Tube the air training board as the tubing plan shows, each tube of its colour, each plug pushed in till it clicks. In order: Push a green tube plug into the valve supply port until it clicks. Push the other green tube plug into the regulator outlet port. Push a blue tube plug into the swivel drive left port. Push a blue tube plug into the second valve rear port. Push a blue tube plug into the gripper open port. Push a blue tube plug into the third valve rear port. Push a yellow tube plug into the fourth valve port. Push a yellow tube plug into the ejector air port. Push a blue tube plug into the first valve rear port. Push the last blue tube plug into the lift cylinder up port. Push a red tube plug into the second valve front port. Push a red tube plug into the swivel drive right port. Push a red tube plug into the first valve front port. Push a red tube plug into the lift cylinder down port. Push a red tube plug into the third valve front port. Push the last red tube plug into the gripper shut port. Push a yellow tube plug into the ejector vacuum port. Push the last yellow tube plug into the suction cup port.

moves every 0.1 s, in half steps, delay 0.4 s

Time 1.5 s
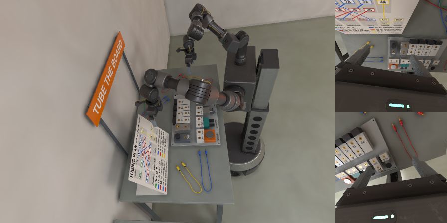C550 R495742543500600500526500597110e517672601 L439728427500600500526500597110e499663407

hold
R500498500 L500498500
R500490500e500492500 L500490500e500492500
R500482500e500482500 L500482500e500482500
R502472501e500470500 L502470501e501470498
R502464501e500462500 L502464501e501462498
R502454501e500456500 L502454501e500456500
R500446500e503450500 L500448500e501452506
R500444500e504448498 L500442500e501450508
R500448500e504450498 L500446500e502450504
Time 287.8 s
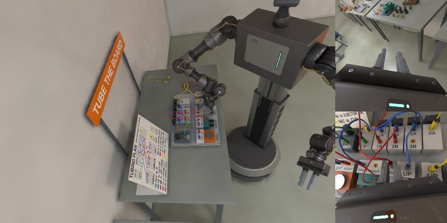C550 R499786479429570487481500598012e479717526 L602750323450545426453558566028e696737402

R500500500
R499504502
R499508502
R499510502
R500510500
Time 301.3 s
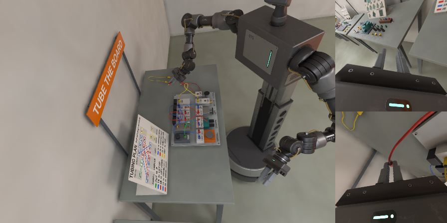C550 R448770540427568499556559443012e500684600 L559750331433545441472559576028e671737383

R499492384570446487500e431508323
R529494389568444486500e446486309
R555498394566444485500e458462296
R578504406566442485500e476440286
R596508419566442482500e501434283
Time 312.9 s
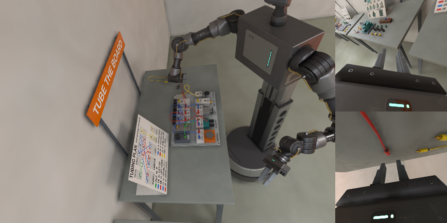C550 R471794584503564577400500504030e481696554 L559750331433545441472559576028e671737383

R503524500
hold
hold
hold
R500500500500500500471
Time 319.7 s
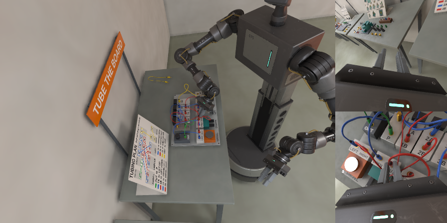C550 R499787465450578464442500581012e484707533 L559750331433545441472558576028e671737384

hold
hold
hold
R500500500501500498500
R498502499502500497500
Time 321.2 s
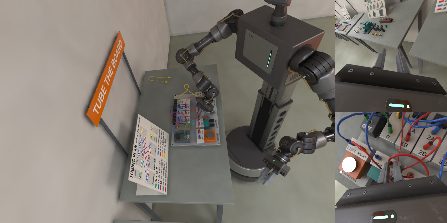C550 R498788464452581466442500581012e486709536 L559750331433545441472558576028e671737384

R500520500
R500520500
R500520500
hold
R498500499501500498500
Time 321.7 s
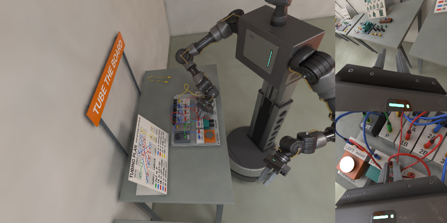C550 R498791464451580465442499581012e485708534 L559750331433545441472559576028e671737384

hold
hold
hold
hold
hold
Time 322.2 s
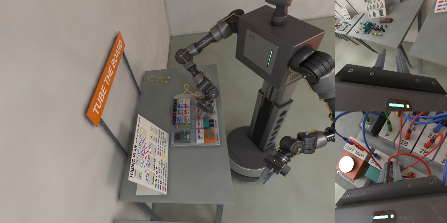C550 R498791464451580466442499581012e485709534 L559750331433545441472558576028e671737384

R498500499501500498517
hold
hold
hold
hold
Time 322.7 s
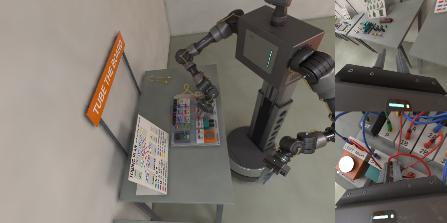C550 R498791464451580466442499581012e486709535 L559750331433545441472558576028e671737384

hold
R503494502500498497500
R512476507498496493500
R520456513496490485500
R526440519495484474500
R529428524493476462500e471434571
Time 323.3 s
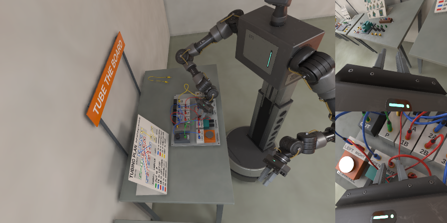C550 R498791463451580466442499581028e486709535 L559750331433545441472558576028e671737384

R531420528492472454500e469414584
R535412536493470447500
R541400548496472442500
R543394562501474443500
R541392576506478442500
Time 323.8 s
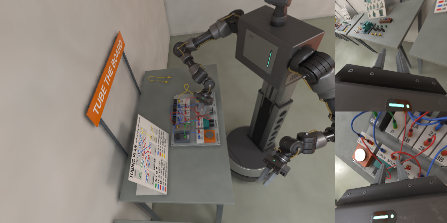C550 R504776468478587456432519571029e481699550 L559750331433545441472558576028e671737384

R529406592511486443500
R509434612515498446500
R491460628520510450500e541452601
R477480638524522455500
R465492634526530462500
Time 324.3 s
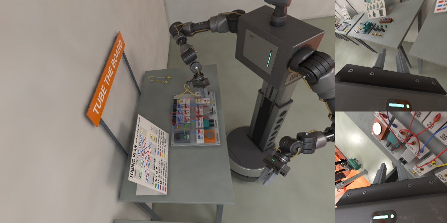C550 R513751484528586457437550559029e481677573 L559750331433545441472558576028e671737384

R451508628527538468500
R434522618525544476500
R419538604524548488500
R405550596525550496500
R400556590526546502500
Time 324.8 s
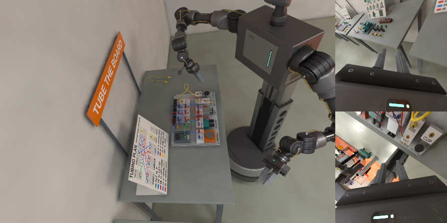C550 R508746517550579464470555578029e494669596 L559750331433545441472559576028e671737384

R398556589525542506500e505502506
R398556589526540509500e498496499
R399554587528538513500e492502494
R401554588529534514500
R399554587531532516500
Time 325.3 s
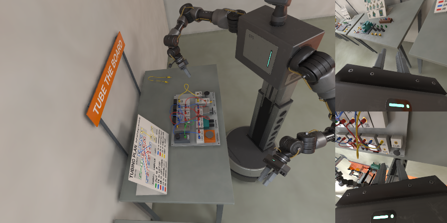C550 R486757540539584462506539592029e500670604 L559750331433545441472558576028e671737384

R398554586532530517500
R396554585533528520500
R399554584533526522500
R403554582530524523500
R413554575527516520500e469524452
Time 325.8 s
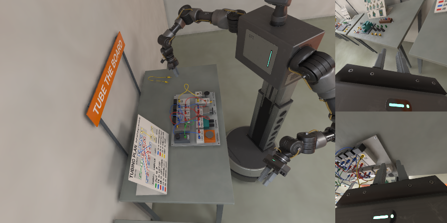C550 R462770562520594474530519593029e497672600 L559750331433545441472558576028e671737384

R426554562524510515500e466534442
R448558543517504510500e478540446
R471560526512502507500
R488552513
R494536505
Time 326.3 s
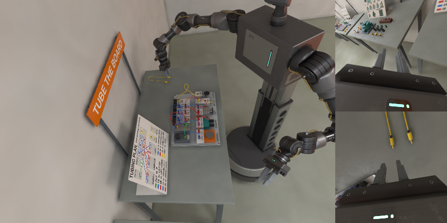C550 R442782579504600493543505590029e492677592 L559750331433545441472558576028e671737384

R499520502
hold
hold
hold
R498514499
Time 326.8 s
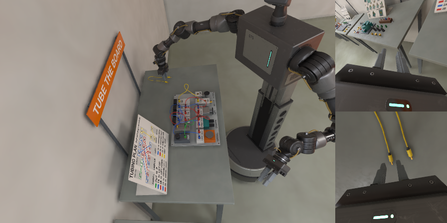C550 R437794584501600500545500590029e487687581 L559750331433545441473558576028e671737384

R498530499
R498542499
R498544499
R498538499500502500500
R500528500
R502516501
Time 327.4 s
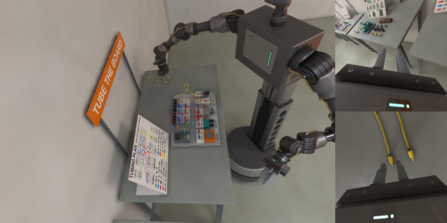C550 R437797583501600500545500590029e487691577 L559750331433545441472558576028e671737384

hold
hold
hold
R500500500500500500472
hold
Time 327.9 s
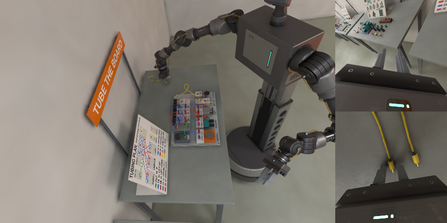C550 R437805583501600500545500589029e487698572 L559750331433545441472558576028e671737384

hold
hold
hold
hold
hold
hold
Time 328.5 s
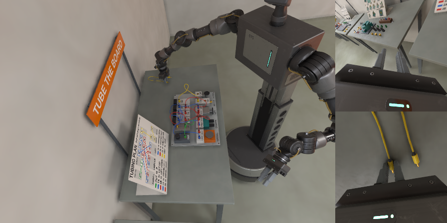C550 R437805583501600500545500589012e487698572 L559750331433545441472558576028e671737384

R503478500500496500500
R509458502500488500500
R529458504499462502500
R553478503500436500500e519444574
R566494502500420500500e523454565
R567498501498416499500e522464554
R566500502498416499500e524468548
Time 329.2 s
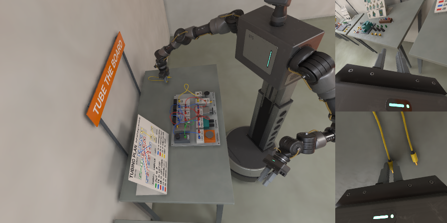C550 R438800583500600500540500592012e488690581 L559750331433545441473558576028e671737384

R567500501500416500500
R567498501500414500500
R566498502500416500500e530486540
R566500502498414499500e533492540
R566502502501414498500e534496538
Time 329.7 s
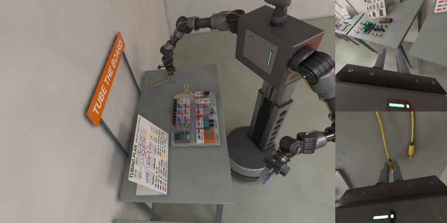C550 R452798584500600500480500598012e493682592 L559750331433545441472558576028e671737384

R563500503500416500500e529492534
R563500503500418500500
R556508502498428499500
R547518500500442500500e514512511
R527528500500466500500
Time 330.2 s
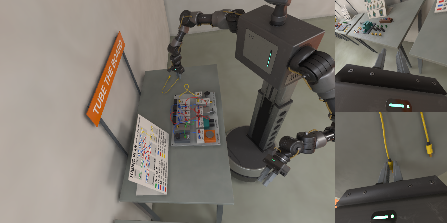C550 R470798584500600501415500553012e502678604 L559750331433545441472558576028e671737384

R510532500
R500524500
hold
hold
hold
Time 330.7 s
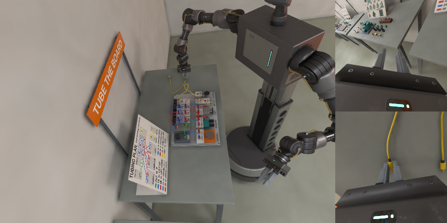C550 R481802584500600500400500508012e505680606 L559750331433545441472559576028e671737384

R502498501500500500514
hold
R500500500501500498500
R500500500508500499491
R500502503518500499500
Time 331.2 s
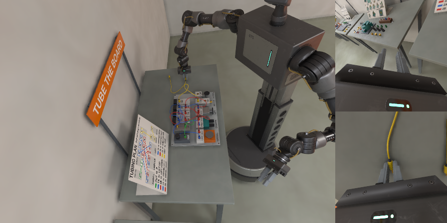C550 R481804584500600500400500508012e505681605 L559750331433545441472558576028e671737384

R500500503531500498500
R502498501540500497500
R500496500545500496500
R502496501550500497500
R500496500552500497500
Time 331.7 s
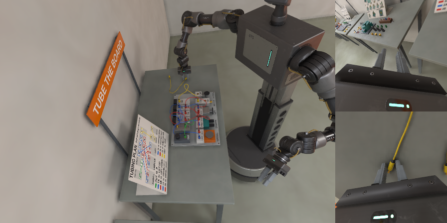C550 R481804585501600508400500508014e501682602 L559750331433545441472559576028e671737384

R498494499550498497500
R497496498550498497500e457554380
R500496497547500498500
R498498496541500498500
R498496499534500498500
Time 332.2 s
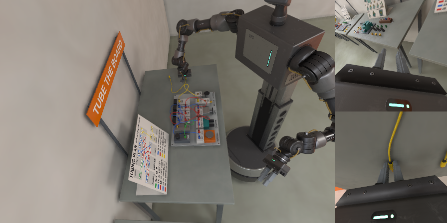C550 R481804585504589545400500508014e489691582 L559750331433545441472559576028e671737384

R500498500527500498500
R502498501518500499500
R502500501511500498500
R500500500
hold
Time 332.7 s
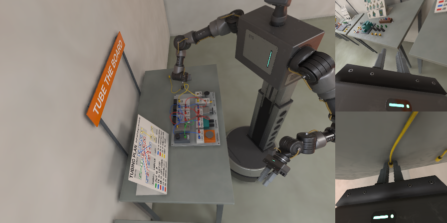C550 R481803585505569572400500507014e485703560 L559750331433545441472558576028e671737384

hold
hold
R500500503
R501502508
hold
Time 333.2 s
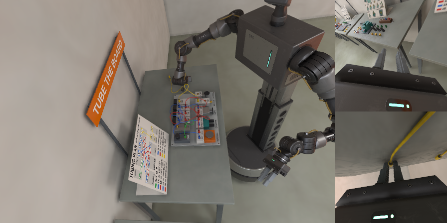C550 R481803585506564577400501507014e485705556 L559750331433545441472558576028e671737384

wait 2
R500500500500500500493
R500500500500500500493
R500500500500500500493
R500500500500500500494
R500500500500500500494
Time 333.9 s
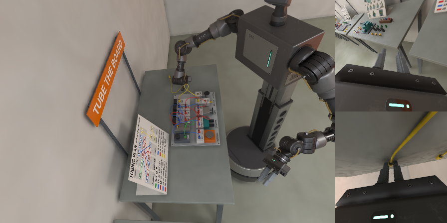C550 R481803586506564577400500507014e486705557 L559750331433545441472558576028e671737384

R500500500500500500494
hold
hold
R500500500500500500514
R500500500500500500506
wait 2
R500500503
R500500510
R500500513
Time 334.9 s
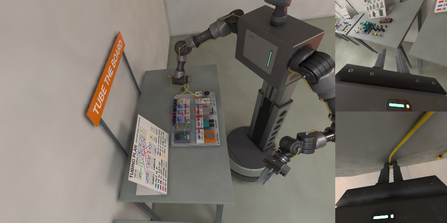C550 R481803586506564577400500507018e486705557 L559750331433545441472558576028e671737384

hold
hold
hold
hold
R500500500500500500482
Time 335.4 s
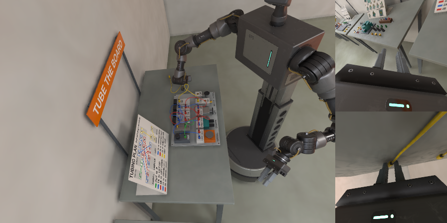C550 R481803587506564577400500507018e486705558 L559750331433545441472558576028e671737384

hold
hold
hold
hold
hold
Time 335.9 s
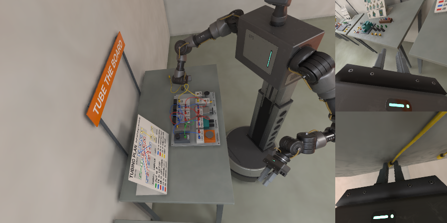C550 R481803587506564577400500507012e486705558 L559750331433545441472558576028e671737384

R500500500499500502515
R500500500499500502507
R500500500500500500500
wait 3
R502500501500506500500
R503500502499516502500
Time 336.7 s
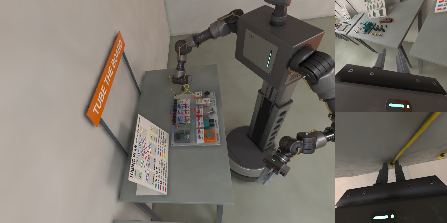C550 R481803587506564577400500507019e486705558 L559750331433545441472558576028e671737384

R504498505499526502500
R504498508498536499500
R504498508498540499500
R504500505500538500500
R502500504500532500500
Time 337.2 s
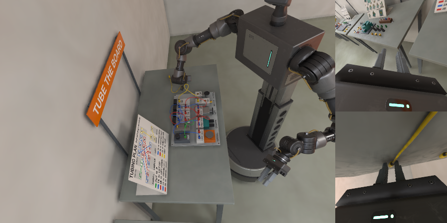C550 R481803588513564576401499517019e486705558 L559750331433545441472558576028e671737384

R502498504501524498500
R500498503502516501500
hold
R500502500500502500500
hold
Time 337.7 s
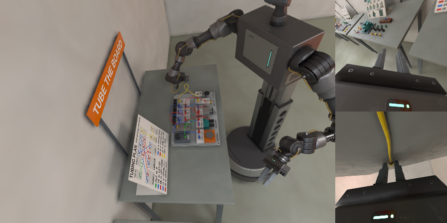C550 R482803589534564568411500545019e487708556 L559750331433545441472558576028e671737384

hold
hold
R500500500500500500481
hold
hold
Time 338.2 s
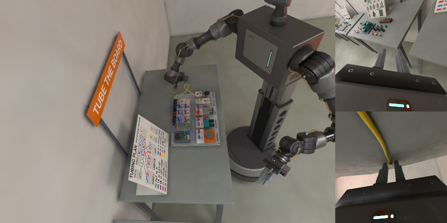C550 R482803589537564567412500548019e487709555 L559750331433545441472558576028e671737384

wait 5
R500478500
R501456498e481450526
R503430490494500501500e469414542
R512420471484498501500e469394554
R526428439464498501500e479384572
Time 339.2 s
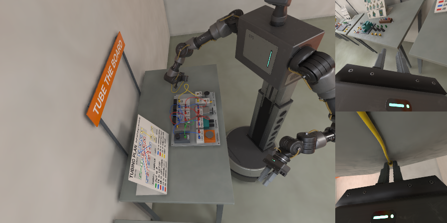C550 R482802589537564568412500548012e487708555 L559750331433545441472558576028e671737384

R541450408448496503500e499396587
R552468391436496505500
R551480386435494506500
R548484386434492508500
R545486384433490512500
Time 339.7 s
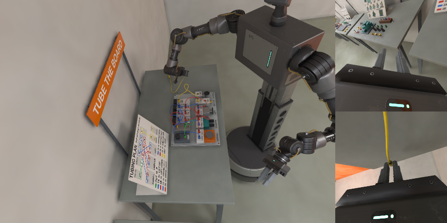C550 R486786578533578554411508544012e482683571 L559750331433545441472558576028e671737384

R545486381434490515500
R546486379435490516500
R546486379436490519500
R546488379435490523500
R545486384435490526500
